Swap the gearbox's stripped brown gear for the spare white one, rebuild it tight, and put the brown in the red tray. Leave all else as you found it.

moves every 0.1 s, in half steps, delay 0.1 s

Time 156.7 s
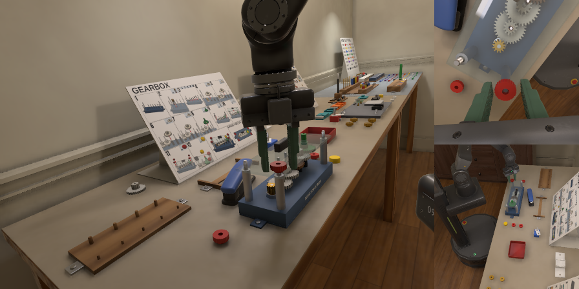C516 R526545356500600500599500487036e569409330

R502500500500620500500
R502500500500620500500
R502498500500620500500
R502498500500620500500
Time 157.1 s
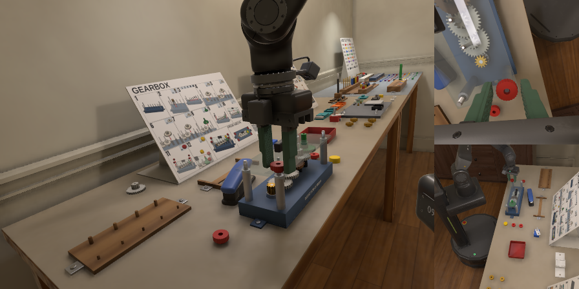C516 R526546356500600500552500415036e569409329

R500500500500620500500
R500500500500620500500
R502498498500620500500
R502498498500620502500
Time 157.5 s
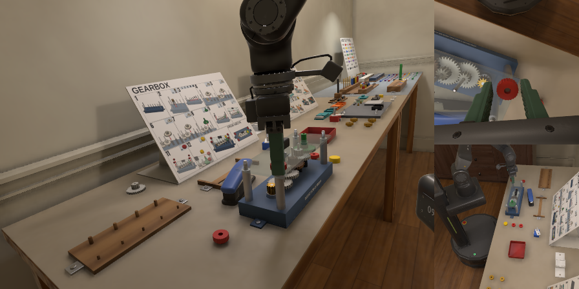C516 R526546356500600500467500406036e568409330

R502500500500620502500
R502500500500620500500
R502500500500620500500
R500498500500618500500
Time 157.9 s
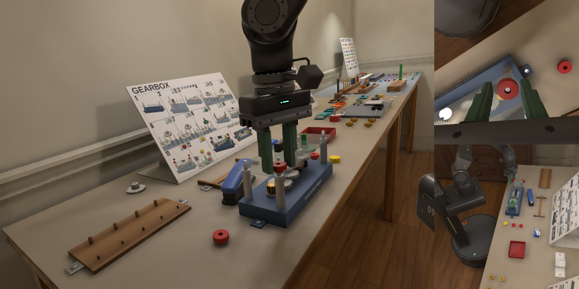C516 R526545356500600500406500467036e569409329

R500498500500618500500
R500500500500620500500
R502500498500620502500
R502500498500620502500
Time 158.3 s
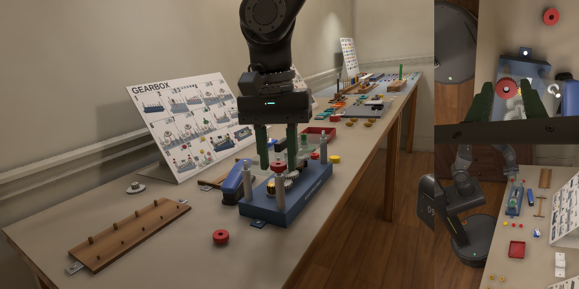C516 R526545356500600500415500552036e568409330

R502498500500612500480
R502498500500576500500
R502500500500536500500
R500500500500512500500
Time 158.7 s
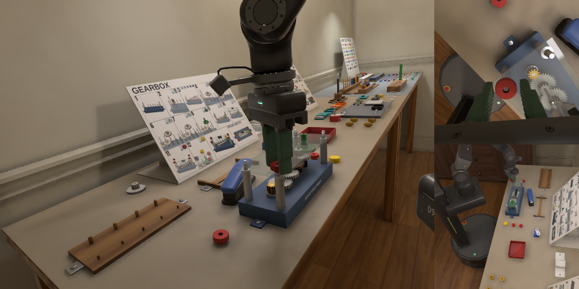C516 R526545355500600500474500596026e569409330

hold
hold
hold
hold
R500500500500450500500
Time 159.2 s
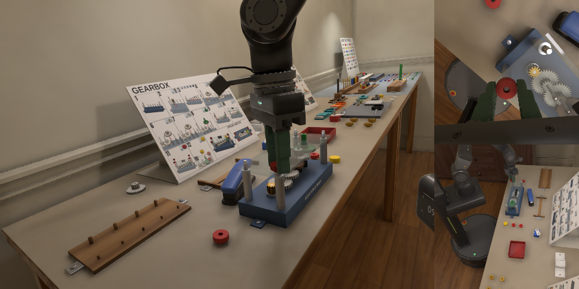C516 R526545355500600500479500598026e569409330

R500500500500402500500
R502500500500382500500
R502500500500380500500
R502500500500380500500
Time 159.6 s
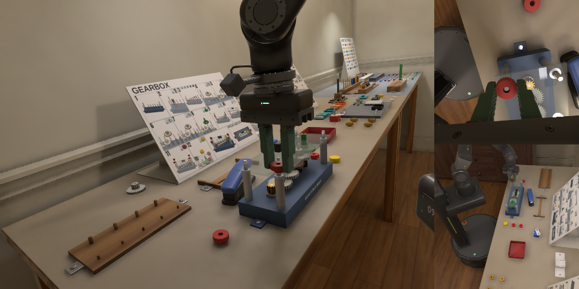C516 R526545356500600500422500562026e569409330

R502500500500380500500
R502500500500380500500
R502500500500380500500
R504500500500380500500
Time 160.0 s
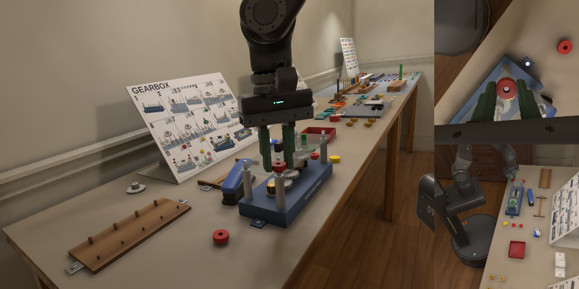C516 R526545356500600500402500478026e569409330

R504500500500380500500
R504500500500380500500
R504500500500380500500
R504500500500380500500
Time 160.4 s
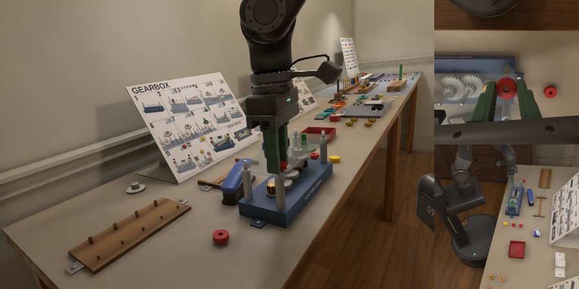C516 R526545355500600500455500411026e569409329

R504500500500380500500
R504500500500380500500
R504500502500380500500
R504500502500380500500
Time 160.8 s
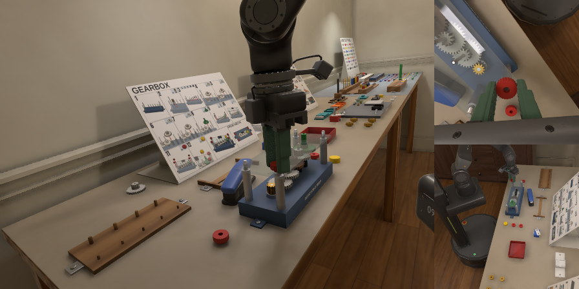C516 R526545355499600500541500409026e569408329

R504500502502380500500
R504500502502380500500
R504500502502380500500
R504500502502380500500
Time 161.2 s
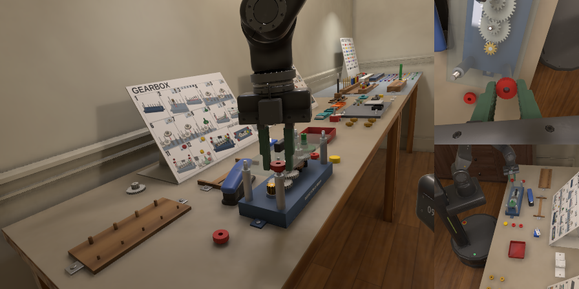C516 R526545355500600500597500475026e569408329

R502498504502380500500
R502498504502380500500
R502498502502388500514
R502500502502424500510
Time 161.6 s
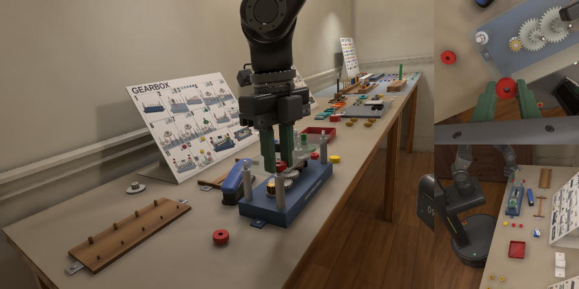C516 R526545355500600500581500559026e569408329

R502500502500464500500
R502500502500488500500
hold
R500498500
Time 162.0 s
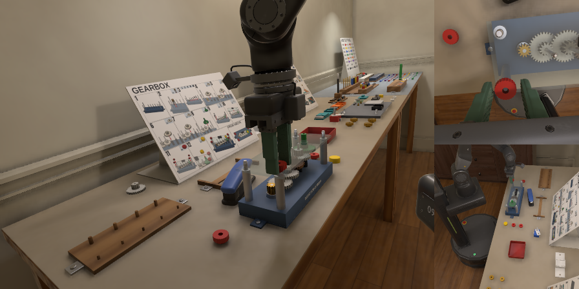C516 R526545356500600500563500578036e569409330

hold
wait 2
R502500500500550500500
R502500500500598500500
R502500500500618500500
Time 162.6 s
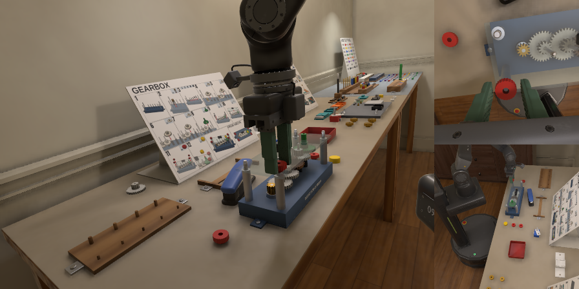C516 R526545356500600500573500568036e569408330

R502498500500620500500
R502498500500620500500
R500498498502620500500
R500500498502620500500
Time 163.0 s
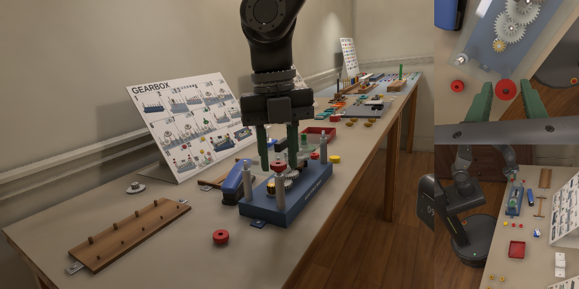C516 R526545356500600500599500487036e569408330

R502500500500620500500
R502500500500620500500
R500498500500620500500
R500498500500620500500
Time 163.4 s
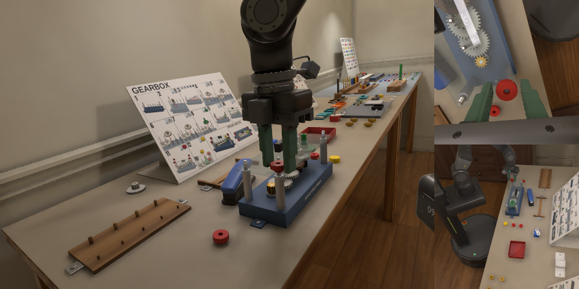C516 R526545356500600500552500415036e569408329

R502500500500620502500
R502500500500620502500
R502500498500618500500
R500498500500620500500
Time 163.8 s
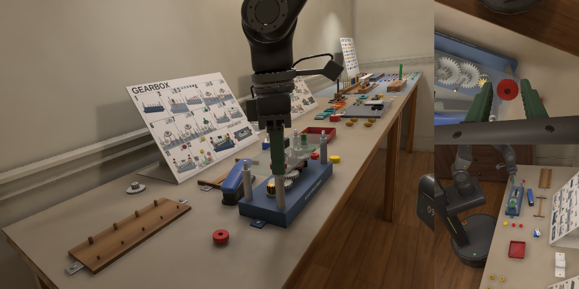C516 R526545356500600500467500406036e569408329

R500498500500620500500
R502498500500620500500
R502500498500620500500
R502500498500620502500
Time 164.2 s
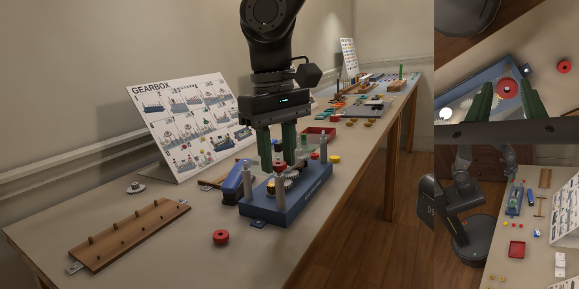C516 R526545356500600500406500467036e569408329

R502500500500620502500
R502500500500620500500
R500500500500620500500
R500498500500618500500
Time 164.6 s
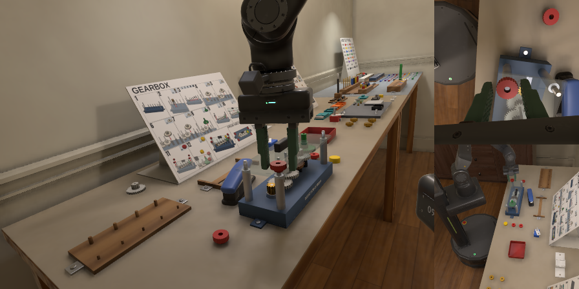C516 R526545356500600500415500552036e569409329

R502498500500612500480
R502498500500576502500
R502500500500536502500
R502500498500512500500
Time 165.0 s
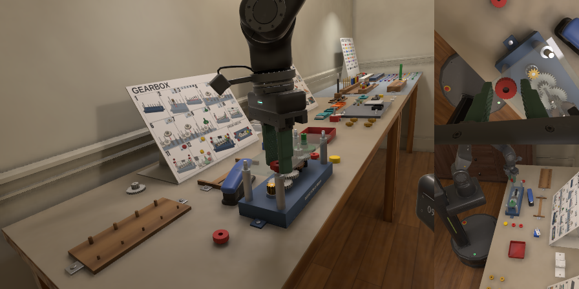C516 R526545356500600500474500597036e569408330

hold
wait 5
R498500500
hold
hold
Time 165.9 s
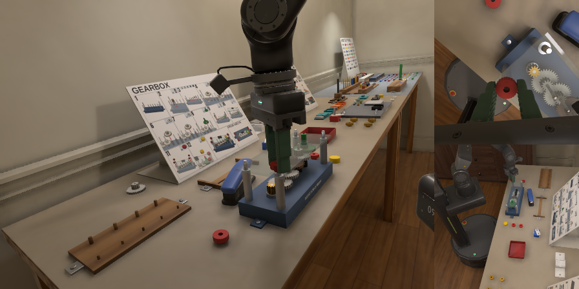C516 R526545355500600500479500598026e569408329

R498500500500450500500
R498500500500402500500
R498500500500382500500
R498500498500378500500
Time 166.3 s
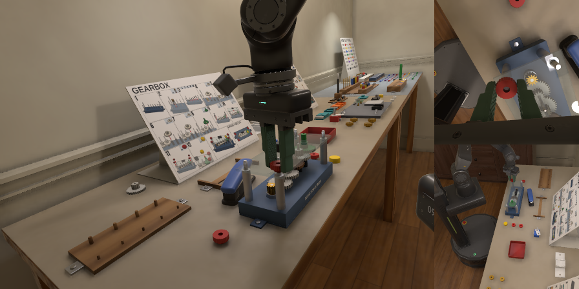C516 R526545356500600500438500579026e569409329

R500500498500378500500
R500500498500378500500
R500500498500378500500
R502500498500380500500
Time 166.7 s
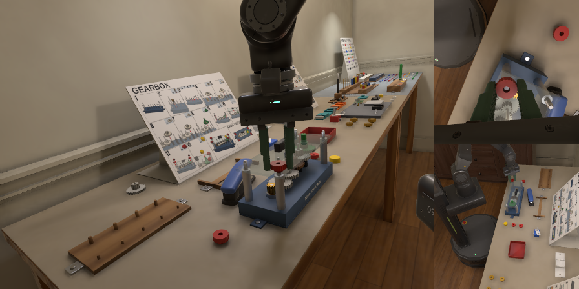C516 R526545356500600500400500501026e569408329

R502500498500380500500
R502500498500378500500
R502500498500378500500
R504500498500380498500
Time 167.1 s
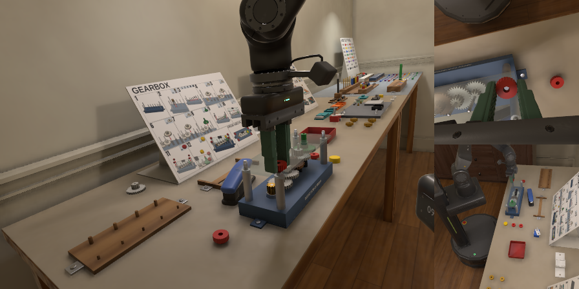C516 R526545356500600500437500423026e569408329

R504500500500380500500
R504500500500380500500
R504500500502380500500
R504500500502380500500
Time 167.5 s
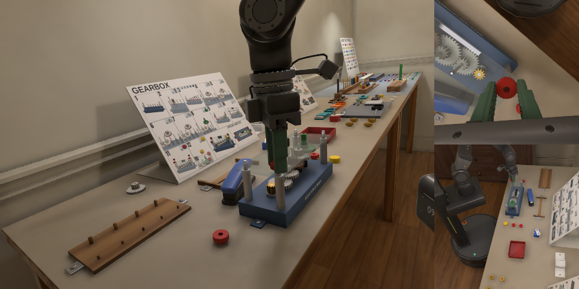C516 R526545355499600500520500402026e569408329

R504500502502380498500
R504500502502380498500
R504500502502380500500
R502500502500380500500
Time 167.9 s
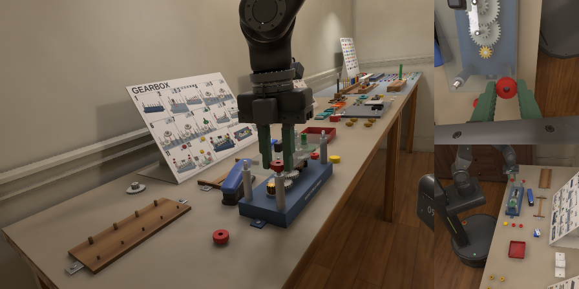C516 R526545355500600500589500454026e569408329

R502498504500380500500
R502498504500380500500
R500498504502380500500
R500498504502388500515
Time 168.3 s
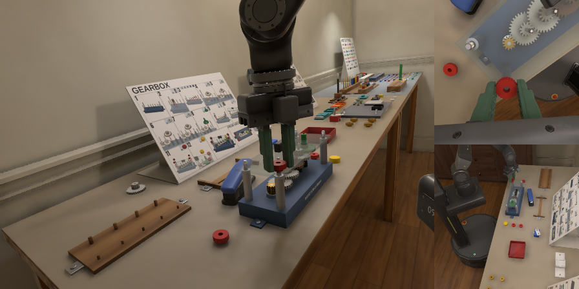C516 R526545355500600500592500540026e569408329

R500500502500424500510
R500500502500464500500
R500500502502488502500
R500500502
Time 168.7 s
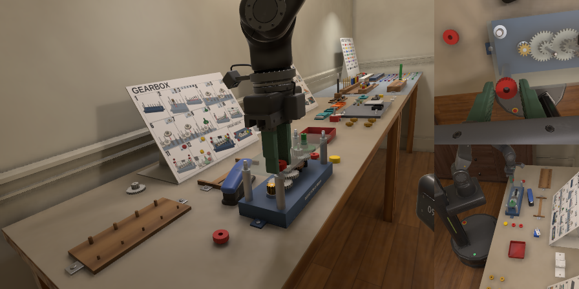C516 R526545355500600500563500577036e569408329

R500498500500500500500
R500498500
hold
hold
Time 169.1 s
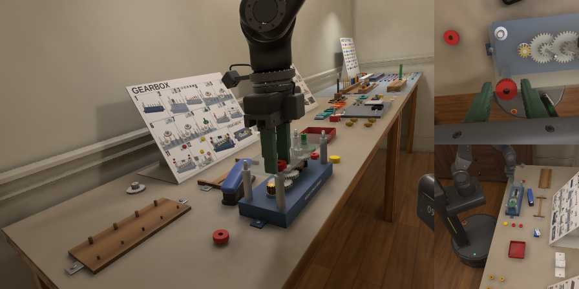C516 R526545356500600500563500578036e569408329

hold
R502500500500550500500
R502500500500598500500
R500498500500618500500
R500498500500620500500
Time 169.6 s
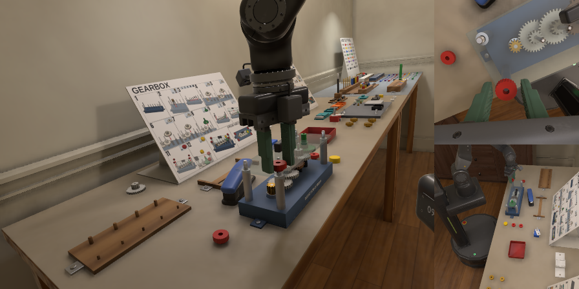C516 R526545356500600500591500542036e569408329

R502500500500620500500
R502500498500620500500
R502498498500620500500
R502498500500620500500
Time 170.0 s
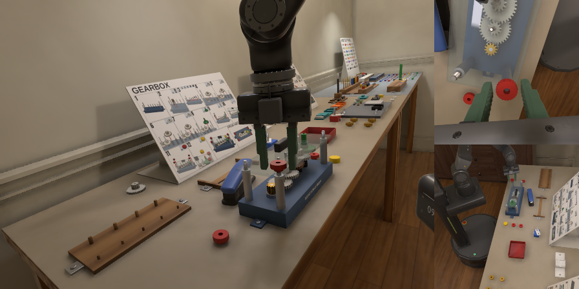C516 R526545355500600500589500455036e569408329

R502500500500620500500
R500500500500620500500
R500500500500620500500
R502498500500620500500
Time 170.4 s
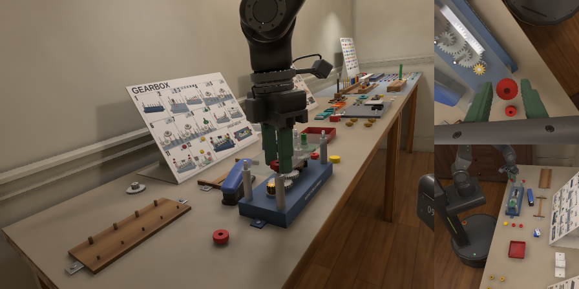C516 R526545356500600500521500402036e569408329

R502498500500620500500
R502500498500618500500
R500500498500618500500
R502500500500620500500
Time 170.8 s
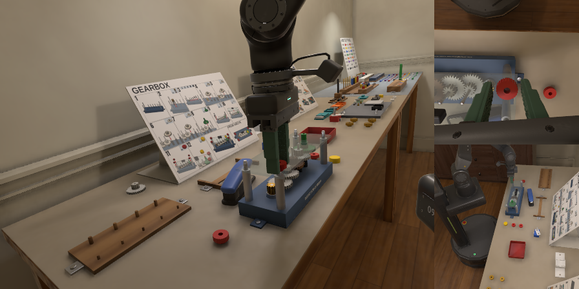C516 R526545355500600500438500422036e569408329

R502498500500620500500
R502498500500620500500
R500498500500620500500
R500500500500620500500
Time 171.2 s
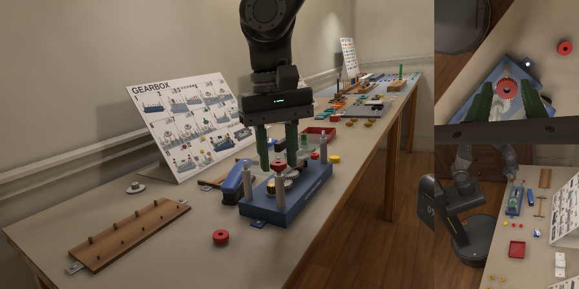C516 R526545356500600500400500499036e569408329

R502500500500620502500
R502500500500620502500
R502498498500620500500
R500498498500612500480
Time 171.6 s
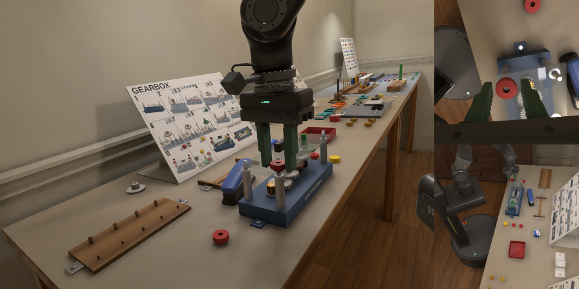C516 R526545356500600500436500577036e569408329

R500500500500576500500
R502500500500536500500
R502500500500512500500
hold
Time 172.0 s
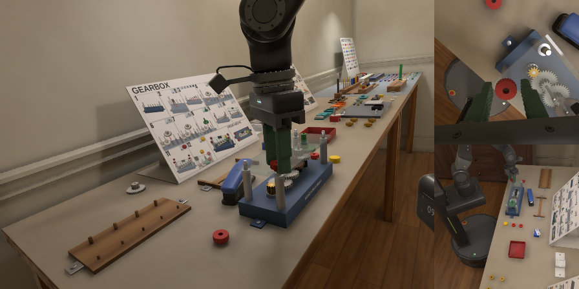C516 R526545355500600500479500598029e569408329

hold
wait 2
R500498500502450500500
R500498500502400500500
R500498500500382500500
